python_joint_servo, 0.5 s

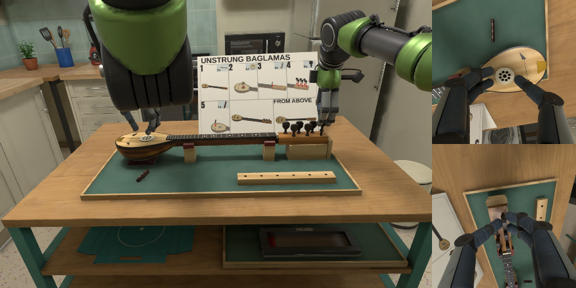R joints -16 17 81 -11 -65 -161, 609 -89 1008, -8 1 -100, -100 3 8, 4, tips 0 -10 144, 12 10 146, -12 10 145. L joints 14 20 77 -33 -74 -122, 599 410 1005, 0 0 -100, 35 94 0, 34, tips 0 26 145, 12 -25 146, -12 -25 147. Torso joints 829. Base. Camera -102 162 1289, 90 6 -44, 4 -100 -5
right.servo_j([-0.271, 0.301, 1.422, -0.187, -1.133, -2.809])
right.gripper.move(0.004)
right.move_thumb(0.000, -0.010, 0.144)
right.move_index(0.012, 0.010, 0.146)
right.move_middle(-0.012, 0.010, 0.145)
left.servo_j([0.245, 0.342, 1.340, -0.582, -1.286, -2.124])
left.gripper.move(0.034)
left.move_thumb(0.000, 0.026, 0.145)
left.move_index(0.012, -0.025, 0.146)
left.move_middle(-0.012, -0.025, 0.147)
torso.move(0.829)
base.move(0.000, 0.000, 0.000)

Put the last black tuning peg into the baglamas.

right.servo_j([-0.273, 0.300, 1.406, -0.189, -1.117, -2.804])
right.gripper.move(0.000)
right.move_thumb(0.000, -0.005, 0.142)
right.move_index(0.012, 0.006, 0.145)
right.move_middle(-0.012, 0.004, 0.143)
left.servo_j([0.245, 0.343, 1.338, -0.582, -1.286, -2.124])
